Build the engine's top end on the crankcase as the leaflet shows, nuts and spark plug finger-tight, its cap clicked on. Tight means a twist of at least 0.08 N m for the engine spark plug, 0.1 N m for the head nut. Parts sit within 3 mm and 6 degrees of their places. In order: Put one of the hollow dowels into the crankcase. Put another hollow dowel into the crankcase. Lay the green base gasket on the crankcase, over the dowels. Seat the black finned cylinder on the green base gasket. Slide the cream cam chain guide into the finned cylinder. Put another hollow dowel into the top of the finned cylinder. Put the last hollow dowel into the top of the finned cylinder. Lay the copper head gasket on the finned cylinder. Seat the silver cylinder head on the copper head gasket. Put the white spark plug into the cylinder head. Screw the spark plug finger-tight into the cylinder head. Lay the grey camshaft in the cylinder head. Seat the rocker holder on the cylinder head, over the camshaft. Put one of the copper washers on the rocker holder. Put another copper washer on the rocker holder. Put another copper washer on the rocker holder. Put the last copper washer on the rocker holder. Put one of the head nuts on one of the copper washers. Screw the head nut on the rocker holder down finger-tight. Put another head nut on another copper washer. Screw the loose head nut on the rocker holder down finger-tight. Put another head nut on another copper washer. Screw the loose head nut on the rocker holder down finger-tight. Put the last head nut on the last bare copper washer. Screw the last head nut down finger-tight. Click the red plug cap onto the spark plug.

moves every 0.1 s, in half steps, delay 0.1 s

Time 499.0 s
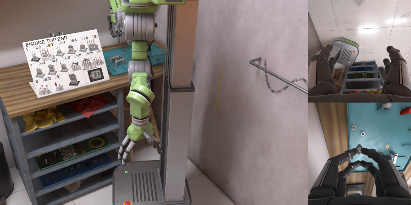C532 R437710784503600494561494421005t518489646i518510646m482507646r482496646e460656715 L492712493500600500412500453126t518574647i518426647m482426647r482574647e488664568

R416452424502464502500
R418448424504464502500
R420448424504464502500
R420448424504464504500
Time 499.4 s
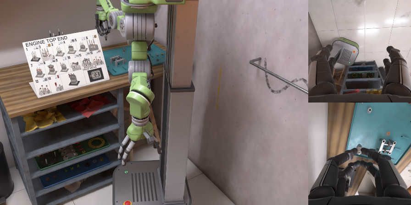C532 R419700769503600498579496439005t518489646i518510646m482507646r482496646e453655704 L492712493500600500412500453126t518574647i518426647m482426647r482574647e488664568

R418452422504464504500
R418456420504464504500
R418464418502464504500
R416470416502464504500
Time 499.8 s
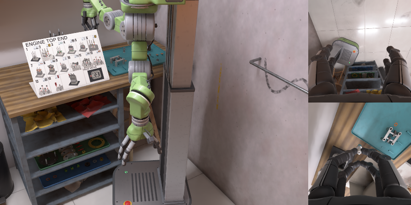C532 R402690753501600503592501462005t518489646i518510646m482507646r482496646e448653695 L492712493500600500412500453126t518574647i518426647m482426647r482574647e488664568

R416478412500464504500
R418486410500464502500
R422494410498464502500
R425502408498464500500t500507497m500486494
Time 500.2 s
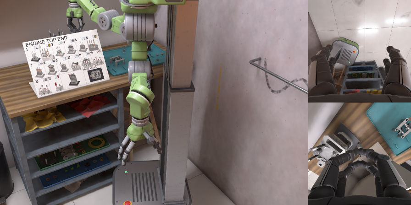C532 R384685735498600504599503487000t518493645i518504644m482507646r482496646e442650688 L492712493500600500412500453126t518574647i518426647m482426647r482574647e488664568

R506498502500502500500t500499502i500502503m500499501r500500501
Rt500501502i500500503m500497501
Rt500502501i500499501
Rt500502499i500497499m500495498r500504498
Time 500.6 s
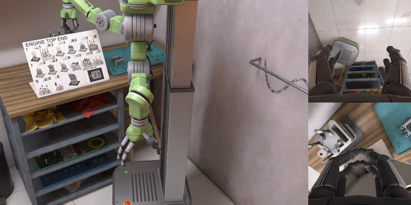C532 R380685730498600504600503493000t518492647i518506647m482508647r482495647e440650686 L491712493500600500411500454126t518574647i518426647m482426647r482574647e488664568

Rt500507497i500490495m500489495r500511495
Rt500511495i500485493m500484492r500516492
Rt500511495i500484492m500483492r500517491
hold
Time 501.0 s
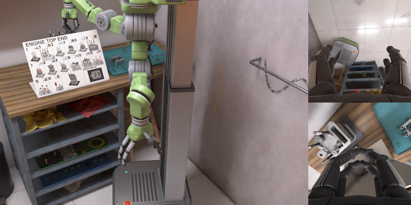C532 R380685730498600504600503493000t518494647i518505646m482506647r482495647e440650686 L492712493500600500412500453126t518574647i518426647m482426647r482574647e488664568

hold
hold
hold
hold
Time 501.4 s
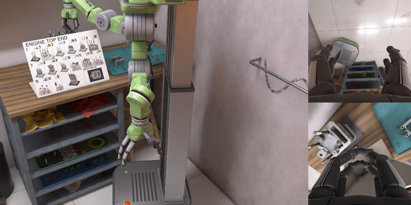C532 R380685730498600504600503493000t518494646i518505646m482506647r482495647e440650686 L492712493500600500412500453126t518574647i518426647m482426647r482574647e488664568

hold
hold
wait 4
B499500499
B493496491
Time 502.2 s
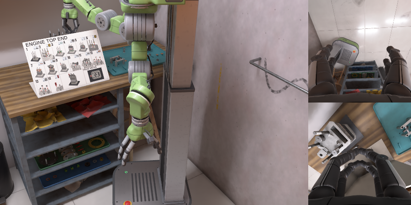C532 R380685730498600504600503493000t518494646i518505646m482506647r482495647e440650686 L492712493500600500412500453126t518574647i518426647m482426647r482574647e488664568

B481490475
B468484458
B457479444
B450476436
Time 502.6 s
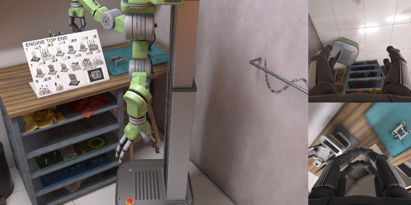C532 R393685741499600505599502486000t518494646i518505646m482506647r482495647e452650694 L489712497501600500409501460126t518574647i518426647m482426647r482574647e492664574

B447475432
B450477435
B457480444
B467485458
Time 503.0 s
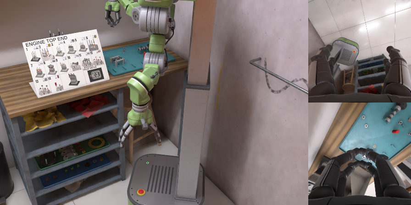C532 R444685774498600504595503468000t518494646i518505646m482506647r482495647e490650714 L491711515500600499403499478126t518574647i518426647m482426647r482574647e505664588

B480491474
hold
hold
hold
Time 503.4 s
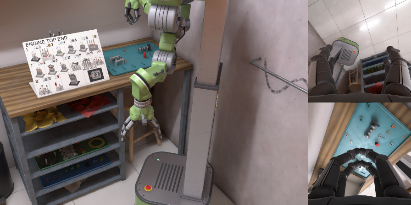C532 R467685782498600504591503460000t518494646i518505646m482506647r482495647e507650720 L492711521499600500401499486126t518574647i518426647m482426647r482574647e512664593

hold
hold
hold
hold
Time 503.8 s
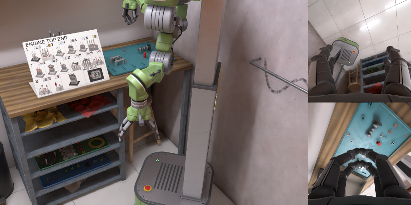C532 R464685782499600504592502460000t518494646i518505646m482506647r482495647e507650720 L490712521500600500401500486126t518574647i518426647m482426647r482574647e512664593

hold
hold
hold
R490506495497508503500
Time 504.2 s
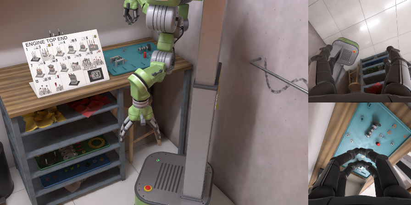C532 R466685782499600504592503460000t518494646i518505646m482506647r482495647e507650720 L490712521500600500401500486126t518574647i518426647m482426647r482574647e512664593

R482512489493518506500t500507496i500489494m500488494r500512494
R470520482490528509500t500499498i500500498m500499497r500500497
R458526477487536512500t500492500i500509500m500508499r500491499
R443534469484548515500t500491501i500511501m500510500r500489500
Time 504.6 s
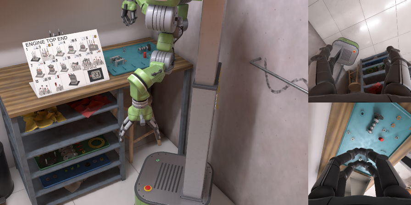C532 R461688780496600500586504449000t518493646i518505646m482506647r482495647e506650721 L490712521500600500401500486126t518574647i518426647m482426647r482574647e512664593

R433538464480558517500t500493501r500491501
R430540461476564516500
R430540461471566515500
R429536459471568513500i500501500
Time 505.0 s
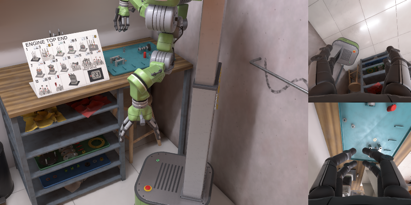C532 R447696773483598490559502419015t518484647i518515647m482515646r482485647e504651720 L490712521500600500401500486126t518574647i518426647m482426647r482574647e512664593

R431534458469568509500
R433530460467568508500
R435530459467568508500
R438526460466568506500
